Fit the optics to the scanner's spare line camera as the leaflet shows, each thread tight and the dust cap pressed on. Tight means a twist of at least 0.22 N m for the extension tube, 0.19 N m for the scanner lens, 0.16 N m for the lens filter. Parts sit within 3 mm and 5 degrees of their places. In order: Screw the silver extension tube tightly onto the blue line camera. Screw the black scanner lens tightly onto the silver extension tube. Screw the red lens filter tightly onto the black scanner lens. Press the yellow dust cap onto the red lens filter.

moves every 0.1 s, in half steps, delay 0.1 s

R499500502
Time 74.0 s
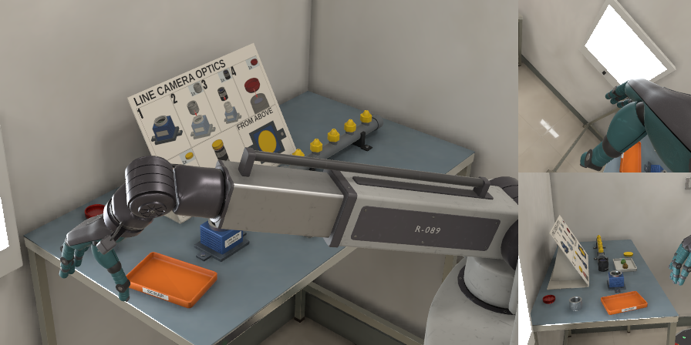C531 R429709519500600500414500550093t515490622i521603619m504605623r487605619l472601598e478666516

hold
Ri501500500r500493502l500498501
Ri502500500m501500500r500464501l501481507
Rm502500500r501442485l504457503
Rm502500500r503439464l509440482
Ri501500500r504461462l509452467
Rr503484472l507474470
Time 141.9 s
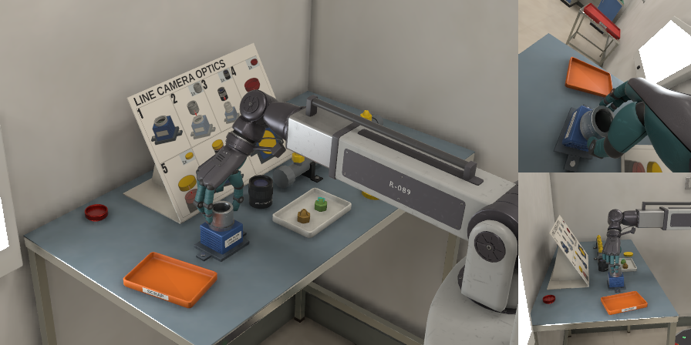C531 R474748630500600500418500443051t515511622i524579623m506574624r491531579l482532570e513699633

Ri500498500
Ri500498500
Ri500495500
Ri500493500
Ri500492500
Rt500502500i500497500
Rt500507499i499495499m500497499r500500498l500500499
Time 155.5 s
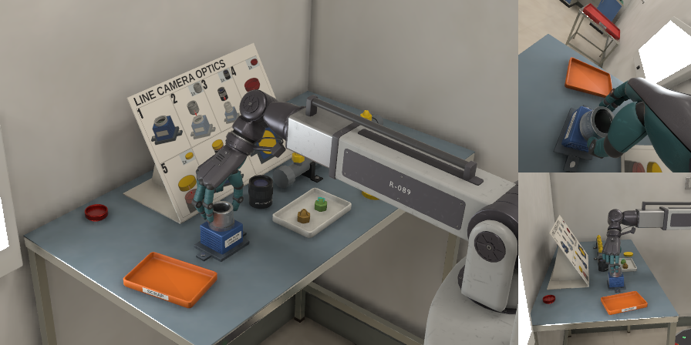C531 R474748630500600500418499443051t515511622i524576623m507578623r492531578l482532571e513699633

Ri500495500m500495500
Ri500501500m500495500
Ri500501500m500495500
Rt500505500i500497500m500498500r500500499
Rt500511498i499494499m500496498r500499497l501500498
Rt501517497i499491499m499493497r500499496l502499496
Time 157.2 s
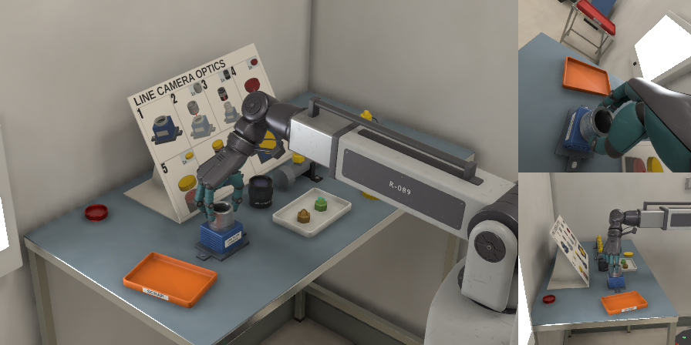C531 R474748630500600500414500449043t514514622i524572623m506572623r492528567l484530559e514699631

R501500502502534499500t502518496i498488498
R501500502502534499500r499501498
R501500502500534500500m500488496
R501500502500536500500
R501500502500536500500
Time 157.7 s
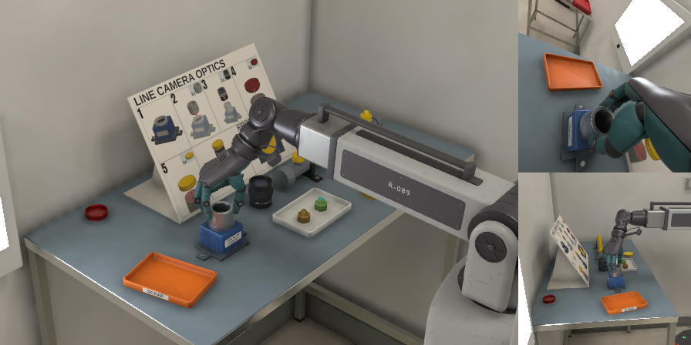C531 R474748630500600500403500477043t514515622i524572623m506572623r492529565l483531557e519699624

R501500502500536500500
R501500502500536500500
R501500502502534499500
R501502502502534499500
R501502502500536500500
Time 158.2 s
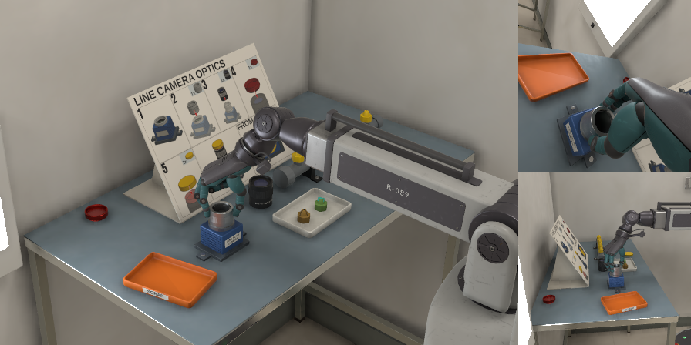C531 R474748631500600500400500508043t515515622i524572623m506572623r492529565l483531557e521699616

R501500502500536500500
R500500500500536500500
R500502500500536500500
R502502501500536500500
R502500499500534500500
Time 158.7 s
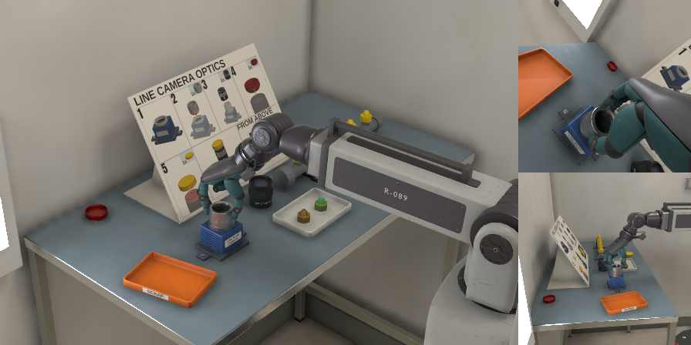C531 R474748631499600500410500544043t514515622i524572623m507572623r492529565l483531557e521699608

R500500500499534498500
R500502500499534498500
R502500499502530499500
R502500499502524499500
R500502500499518498500
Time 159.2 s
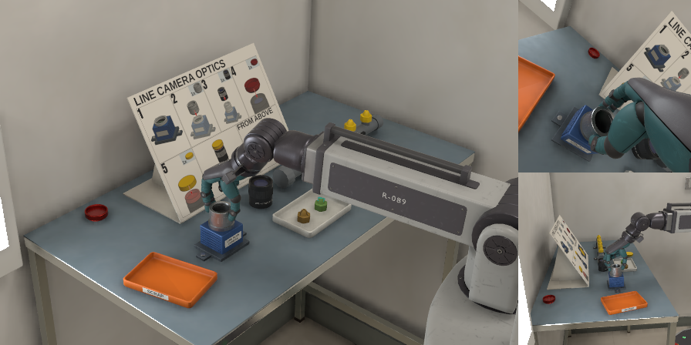C531 R474748631499600500428499569043t514515622i524573623m507573623r492529565l483531557e518699602

R502502499499514498500
R502502499500510500500
hold
hold
R499502498499504498500
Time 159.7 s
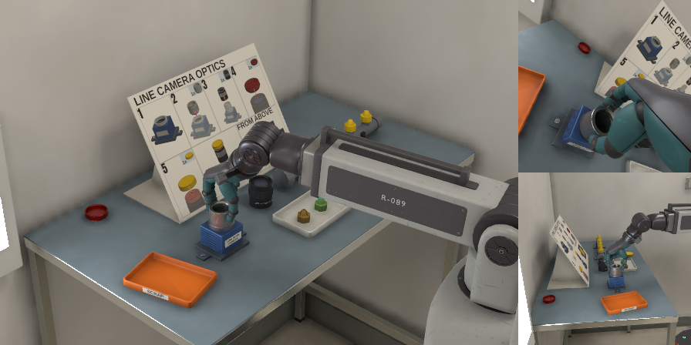C531 R474748631499600500436499577043t515515622i524573623m507573623r492529565l483531557e517699600

R499502498499512498500
R500500500498516501500
R502500499498520501500t504517497i499487498r500500498
R502502499500526500500
R500502500499532498500
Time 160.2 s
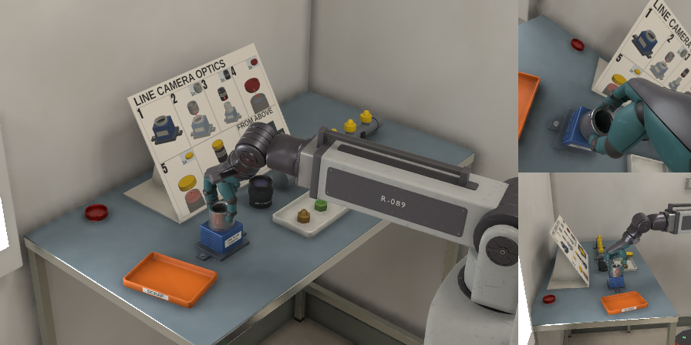C531 R474748631499600500445500584043t515515622i524573623m507573623r492529565l483531557e515699598

R499500498499534498500
R499500498500534500500
R499500498500534500500
R499500498499534498500
R499500498499534498500
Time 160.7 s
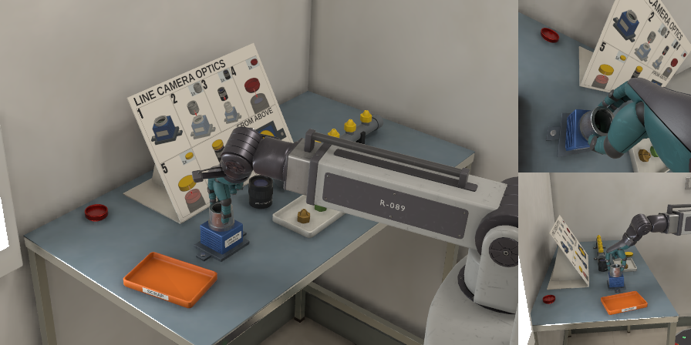C531 R474748631499600500474499597043t515515622i525573623m507573623r492529564l483531557e508699595

R499500498500536500500
R498500499498536501500
R498500499498534499500
R498500499499534498500
R498500499500534500500
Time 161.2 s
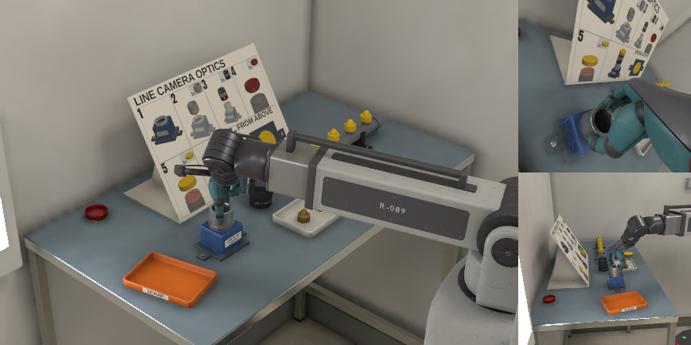C531 R474748631500600500507500600043t515515622i525572623m507573623r492529564l483531557e499699594

R498500499500534500500
R498500499500534500500
R498502499498534499500
R498502499498534499500
R498500499500534500500
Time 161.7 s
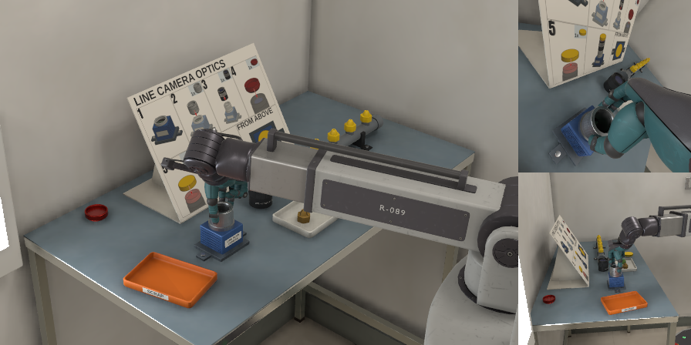C531 R475748631500600500539500592043t515515622i525572623m507573623r492529564l483531557e491699595

R498500499500534500500
R496502499498534501500
R496500499498534501500
R498500499498528499500
R498502499499522498500
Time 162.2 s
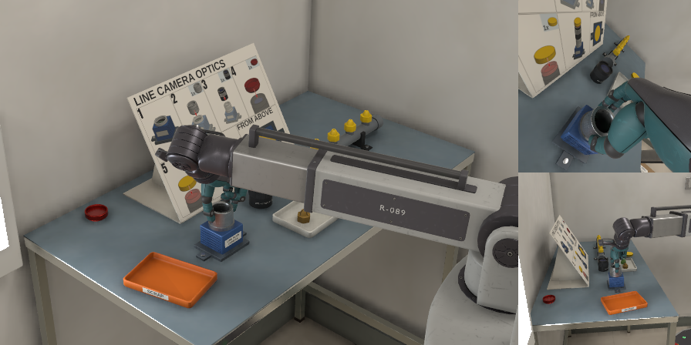C531 R475748631499600501566500575043t515515622i525572623m507573623r492529564l483531557e483699599

R498502499500518500500
R498500499498514501500
R496500499498508501500
hold
hold
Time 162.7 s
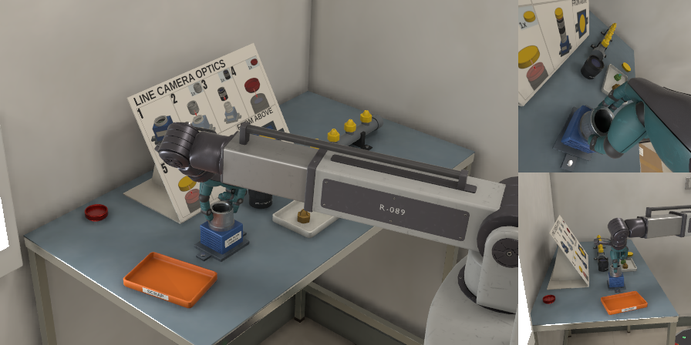C531 R475748631500600500577500564043t516515622i525572623m507573623r492529564l483531557e479699601

Rt501509499i499493499m500494499r500500499
Rt501500500i500501500m500501500r500499500l501500500
Rt500499500r499500500l499500500
Rr500500499l499500500
R498502501t500499500i499500500m500500499l500500501
Rt500498500l501500500
Rt500495500i500504500m500504500r500500501l501500501
Rt500493500i500511499m500510500r500500503l500500506
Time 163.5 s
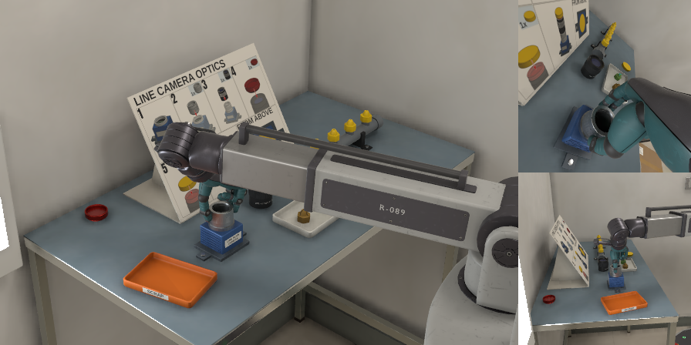C531 R475748631500600500577500564048t515513622i524576623m507576623r492528564l482531557e479699601

Rt500494500i499514499m500513500r499501509l500500505
Rt500498500i499508500m500508500r499501507l500501509
Ri499501500m500502500l500501504
Rt500502500r500502505l500501507
R501500502500498500500t500502500i500498500r500501503l500501506
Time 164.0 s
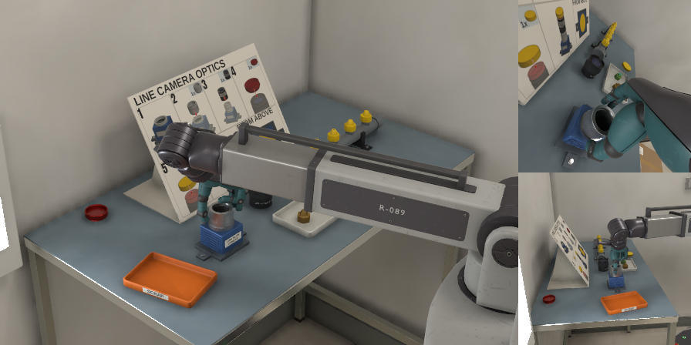C531 R474748631500600500577500564066t515507622i524588623m507588623r491529573l482531565e479699601

R501500502500492500500r500501503l500500504
R501500502500484500500r500501502l500501502
R501500502500480500500l500501502
R499500502500474500500
R498500501500468500500
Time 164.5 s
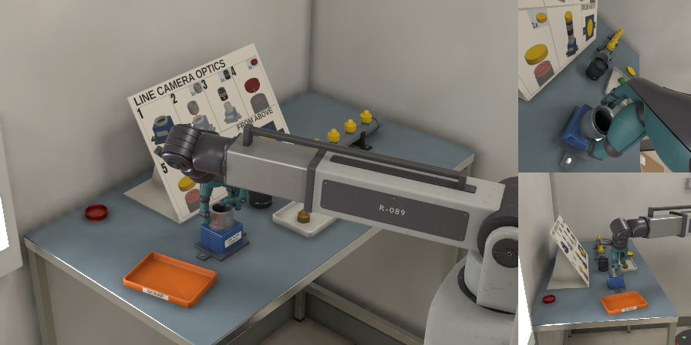C531 R475748631500600500569500572063t515509622i524586623m507587623r492531578l482532570e481699599

R500500500500464500500
R501500502500462500500
R501500502500462500500
R499500502500464500500
R499500502501464502500
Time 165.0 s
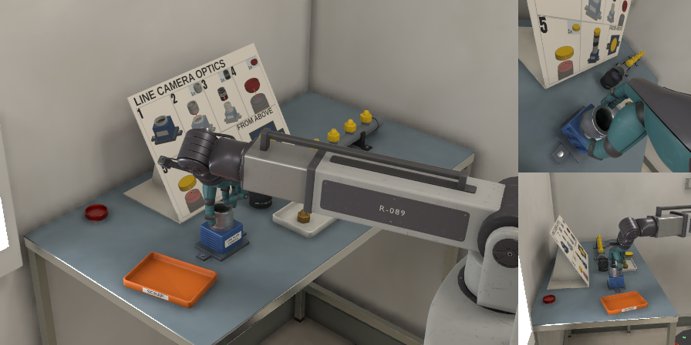C531 R474748630500600500541500591063t515509622i524586623m507587623r492532579l482532571e490699595

R499498502501462502500
R501498502500462500500
R501500504500464500500
R501502502500464500500
R498500501501464502500
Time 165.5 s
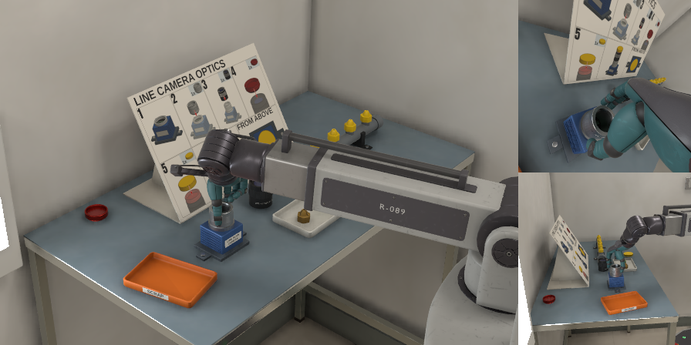C531 R474748631500600500506500600063t515509622i524586623m507587623r492532579l482532571e499699594

R499500502501464502500
R501500502500462500500
R501500502498462501500
R499500502498464501500
R499500502501464502500
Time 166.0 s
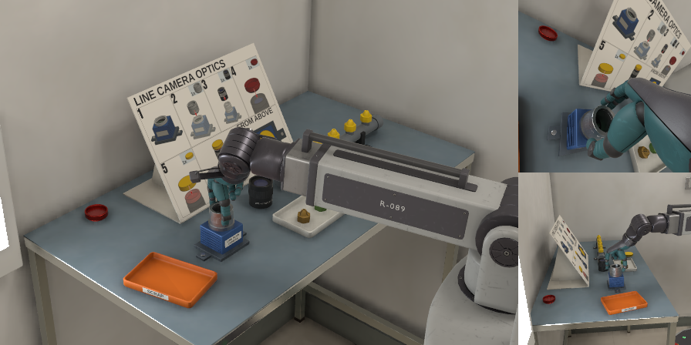C531 R474748631500600500470500595063t515509622i524586623m507587623r492532579l482532571e508699595

R498500501501462502500
R501500502500462500500
R501500502500464500500
R498500501498464501500
R499502502498464501500
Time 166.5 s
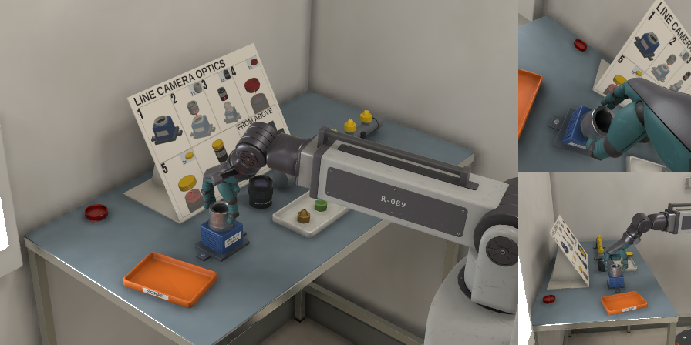C531 R474748631500600501438500579063t515509622i524586623m507587623r492532579l482532571e516699599

R501502502498462501500
R501500502500462500500
R498500501501464502500
R501500502498464501500
R501500502498462501500
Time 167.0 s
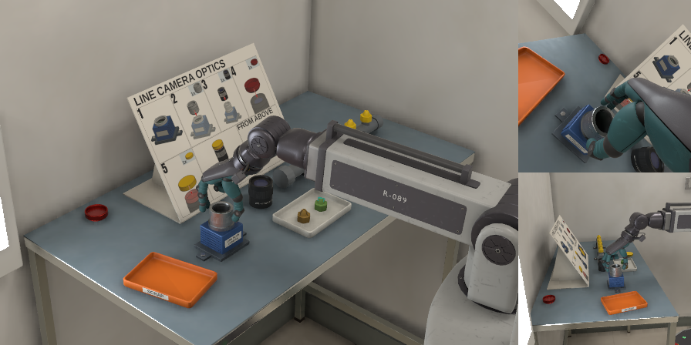C531 R474748631500600500414500552063t515509622i524586623m507587623r492532579l482532571e520699606

R499500502500462500500
R501500502500462500500
R500500500498464501500
R500500500498464501500
R499500502500462500500
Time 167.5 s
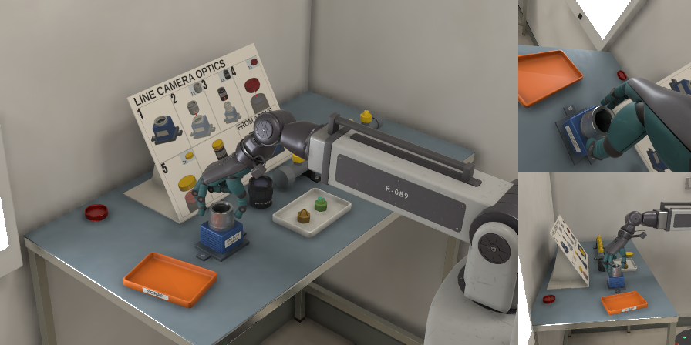C531 R474748630500600500402500518063t515509622i524586623m507587623r492532579l482532571e522699614

R499502502500462500500
R499502502500464500500
R500500500499464498500
R500500500498462499500
R499500502498462501500
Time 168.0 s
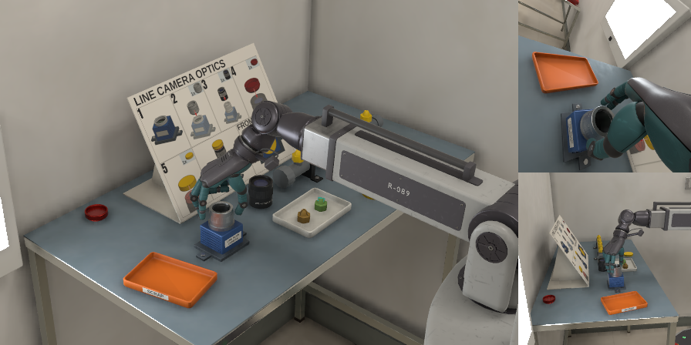C531 R474748630500600501402500482063t515509622i524586623m507587623r492532579l482532571e519699623

R499500502500464500500
R500500500500468500500
R501500502498472499500
R499502502498478499500
R499502502500484500500
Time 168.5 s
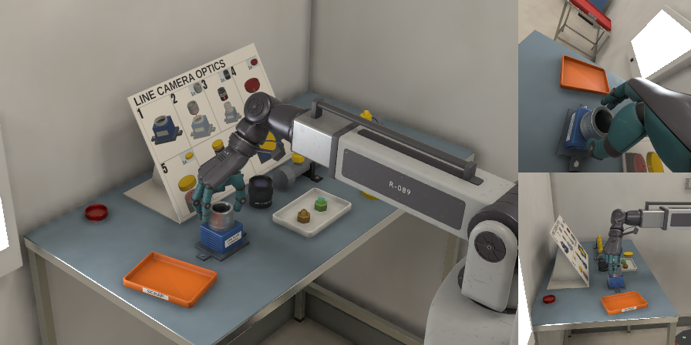C531 R474748630500600500413500451063t515509622i524586623m507587623r492532579l482532571e515699631

R500500500500488500500
hold
hold
Rt500502500i500498500m500498500
Rt500505500i500495500m500495500
Ri500495500
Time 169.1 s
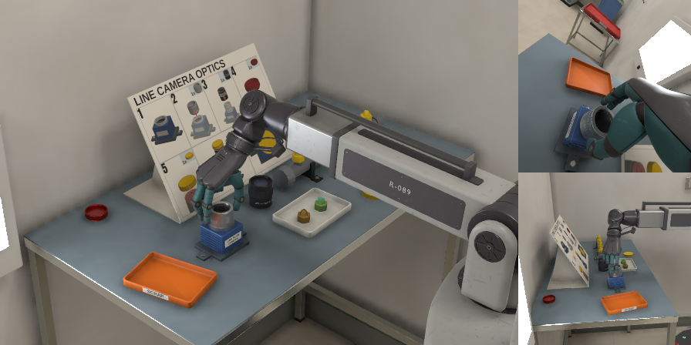C531 R474748630500600500418500443061t516510622i524585623m507586623r492532579l482532571e513699632

Ri500495500m500495500
Ri500495500m500495500
Rt499497500i500495500m500495500
Ri500495500m500494500
Ri500495500m500494500
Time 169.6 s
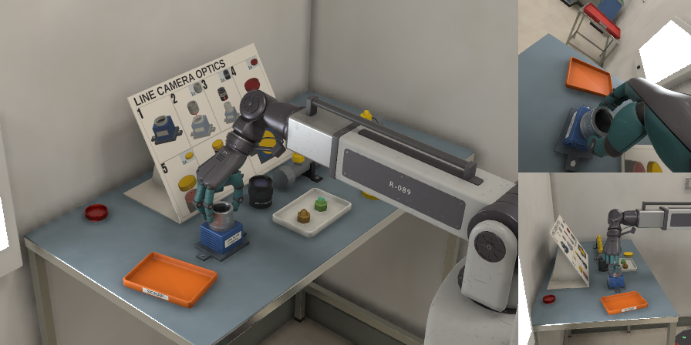C531 R474748630500600500418500443051t515512622i524577623m507578623r492532579l482532571e513699632

Ri500495500m500494500
Ri500495500m500494500
Rt501506499i500498500m500497499r500499499l501500500
Rt501513498i499496499m499495498r500499496l501499497
Rt501519497i499492499m499492497l501499496
Rt501517497i499491499m499490497r500499496l502499496
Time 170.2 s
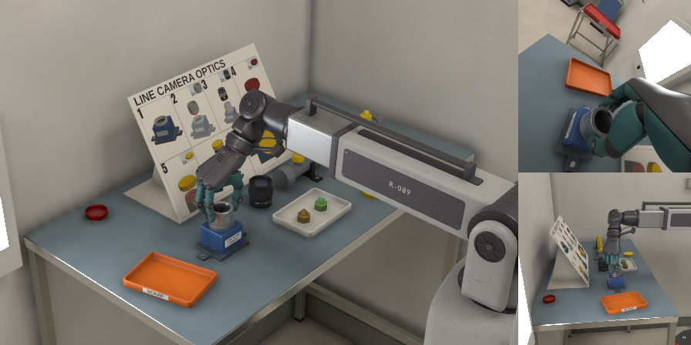C531 R474748630500600500418500443045t515513622i524573623m507573623r492531578l482532570e513699632

Rt501518496i499488498m500487496r500499496l502499496
Rr500499496l502500496
Ri499488498r500499496l501499496
Rr500499496l501499496
Rr500499496l500500497
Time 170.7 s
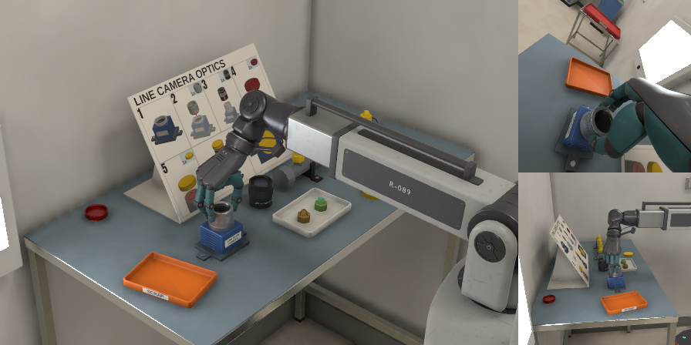C531 R474748630500600500418500443043t515515622i524573623m506573623r492530572l484531563e513699632

Rr500499496l500500498
R499500502500506500500r500499496l500500498
R499500502500512500500r500499496l500501498
R501500502500516500500
R501500502500522500500
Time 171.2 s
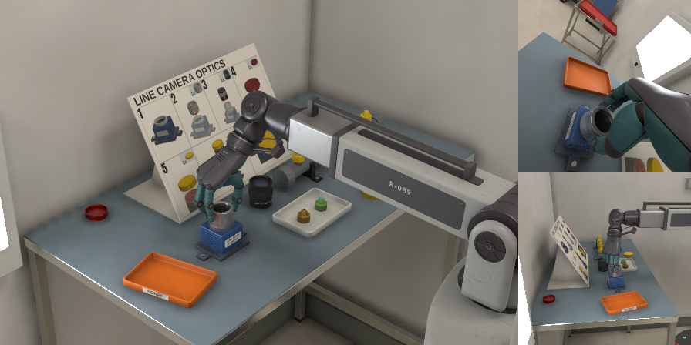C531 R474748630500600500415500448043t515515622i524573623m507573623r492528567l483530558e514699632

R499500502500528500500r500501498
R499500502500532500500
R499500502500534500500
R499502504500536500500t504518496r499501497
R499502504501536502500
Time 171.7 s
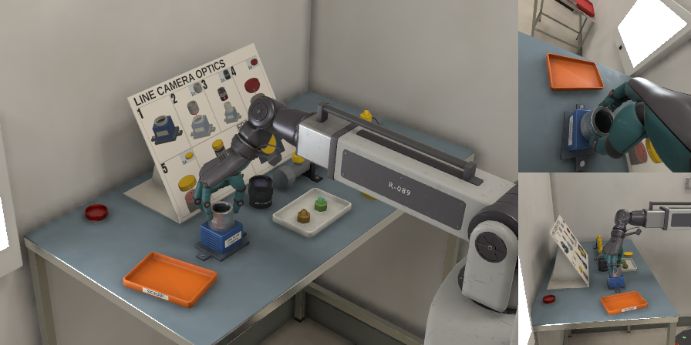C531 R474748630500600500403500474043t513515622i524572623m507573623r492529565l483531557e518699626

R499500504501536502500
R499500504500536500500
R499500504502536499500t507519496
R501500504502536499500
R501500502500536500500t510519496
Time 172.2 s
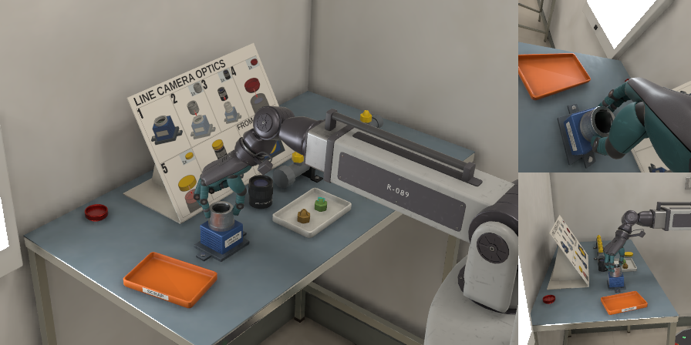C531 R474748630500600500400500508042t511515622i525572623m507573623r492529564l483531557e521699618

R501500502500536500500
R501500502500536500500
R501500502500536500500t512518496i497489498
R501500502502538499500
R501500502502538499500
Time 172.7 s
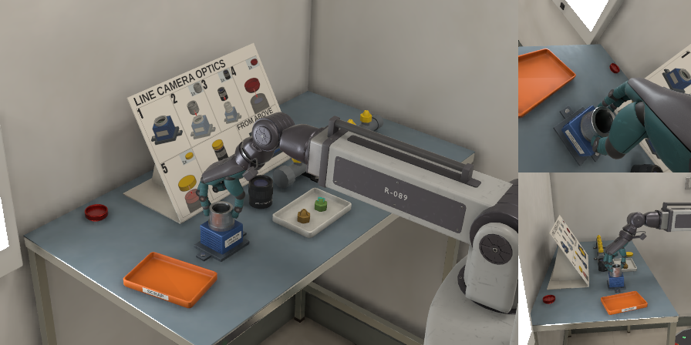C531 R474748631500600500408500539042t511515622i525572623m507573623r492529564l483531557e521699610

R502500501500536500500t514519496i497488498
R502500499500536500500
R499500498499538498500
R499500498499532498500
R500500500500526500500
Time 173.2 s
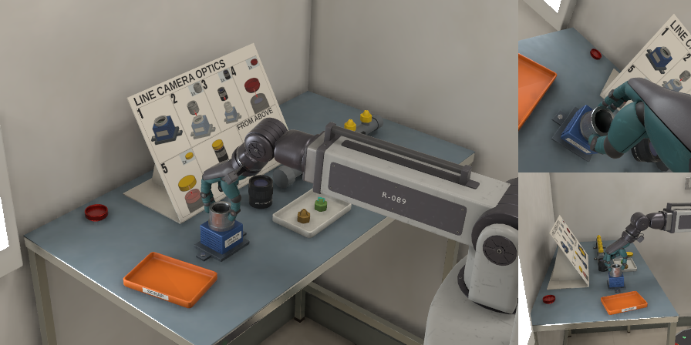C531 R474748631500600500426500567043t514515622i525572623m507573623r492529564l483531557e519699603

R500500500500522500500
R502500501499516498500
R502500501499510498500t504518496
hold
hold
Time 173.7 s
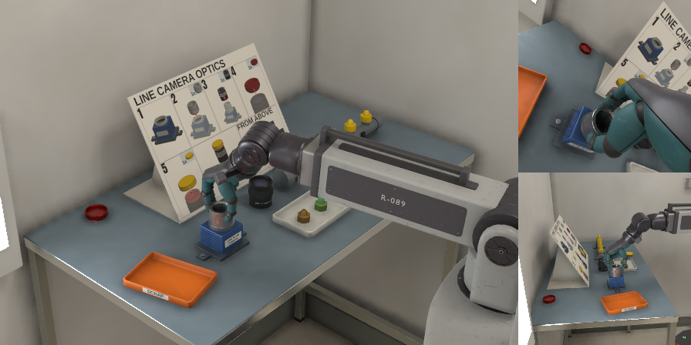C531 R473748631500600500436500576042t519515622i524572623m507573623r492529564l483531557e516699600

R504500501500506500500
R504500501500514500500
R505502503499518498500
R505502503499522498500
R505500503499528498500
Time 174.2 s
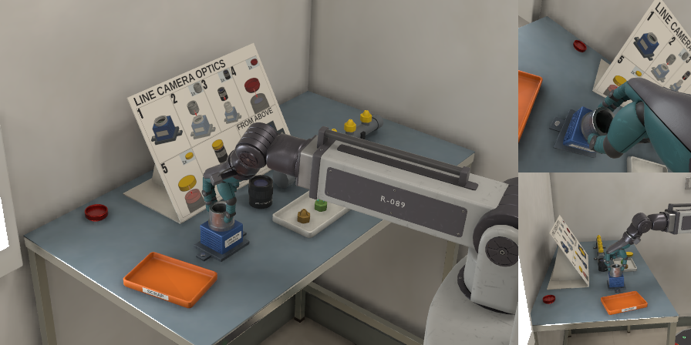C531 R473748631499600500443499582042t516516622i524572623m508574623r492529564l483531557e515699599

R505500503498534499500
R502500501498536501500
R502500501499536498500
R504500501499538498500t504517497
R507500502499538498500
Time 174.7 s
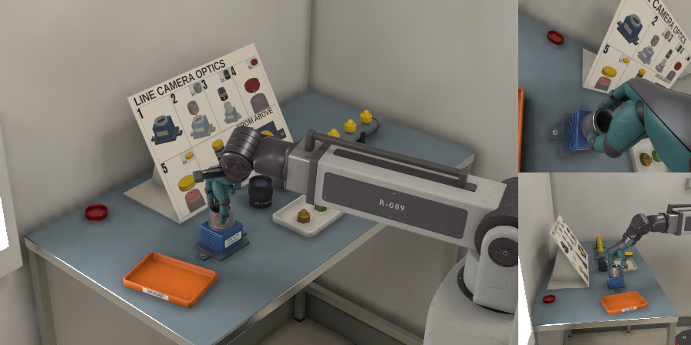C531 R473748631499600500470500595041t518516622i525571623m507574623r492529564l483531557e509699596

R509502502499536498500t500515497m498485496
R508502500499536498500
R508502500499536496500
R508502500499536496500
R508502500498536499500
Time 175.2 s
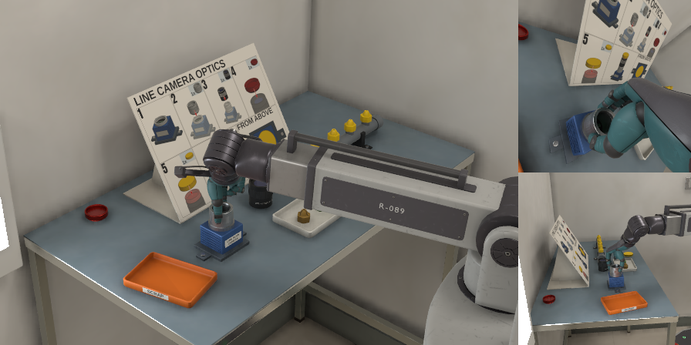C531 R473748631499600501502499600041t516516622i525571623m506574624r492529564l483531557e501699594

R508502500498538499500
R508502498499538498500
R506502498499536498500t506518496i498490498
R504502499498536499500
R502502499497536497500t509518497i497489498m500486496
